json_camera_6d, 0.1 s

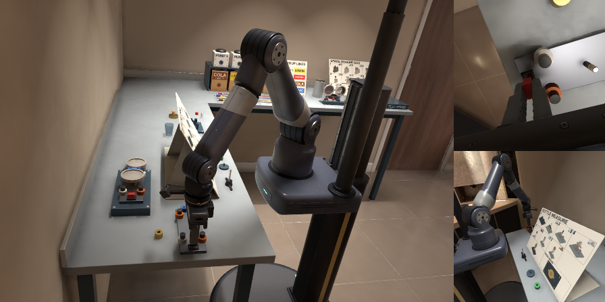R -92 242 935, -11 90 43, -19 -44 88, 11. Base. Camera 676, 11 -90 -43
{"arm": {"position": [-0.092, 0.242, 0.935], "rotation": [-0.975, -0.011, -0.220, -0.193, -0.440, 0.877], "gripper": 0.011}, "base": [0.000, 0.000, 0.000]}

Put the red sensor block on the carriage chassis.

{"arm": {"position": [-0.092, 0.247, 0.938], "rotation": [-0.975, -0.013, -0.220, -0.192, -0.440, 0.877], "gripper": 0.000}, "base": [0.000, 0.000, 0.000]}
